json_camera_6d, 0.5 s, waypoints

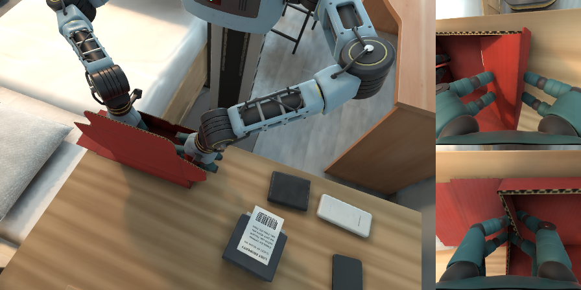R -260 -23 758, -7 54 84, 94 33 -13, 0, tips 18 5 123, 19 20 135, -19 7 124, -19 -7 125. L -73 36 716, -34 32 89, 87 46 17, 39, tips 19 27 112, 19 -28 112, -19 -28 112, -19 27 112. Base. Camera 699, 4 -46 -89
{"right": {"position": [-0.260, -0.023, 0.758], "rotation": [0.348, -0.777, 0.524, 0.935, 0.329, -0.133], "gripper": 0.000, "thumb": [0.018, 0.005, 0.123], "index": [0.019, 0.020, 0.135], "middle": [-0.019, 0.007, 0.124], "ring": [-0.019, -0.007, 0.125]}, "left": {"position": [-0.073, 0.036, 0.716], "rotation": [0.353, -0.829, 0.434, 0.873, 0.459, 0.166], "gripper": 0.039, "thumb": [0.019, 0.027, 0.112], "index": [0.019, -0.028, 0.112], "middle": [-0.019, -0.028, 0.112], "ring": [-0.019, 0.027, 0.112]}, "base": [0.000, 0.000, 0.000]}

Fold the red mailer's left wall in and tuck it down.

{"right": {"position": [-0.261, -0.020, 0.765], "rotation": [0.350, -0.780, 0.519, 0.934, 0.333, -0.131], "gripper": 0.000, "thumb": [0.018, 0.011, 0.119], "index": [0.019, 0.005, 0.131], "middle": [-0.019, -0.004, 0.118], "ring": [-0.019, 0.006, 0.119]}, "left": {"position": [-0.072, 0.047, 0.730], "rotation": [0.352, -0.826, 0.441, 0.935, 0.331, -0.127], "gripper": 0.039, "thumb": [0.019, 0.028, 0.112], "index": [0.019, -0.026, 0.111], "middle": [-0.019, -0.027, 0.112], "ring": [-0.019, 0.027, 0.112]}, "base": [0.000, 0.000, 0.000]}
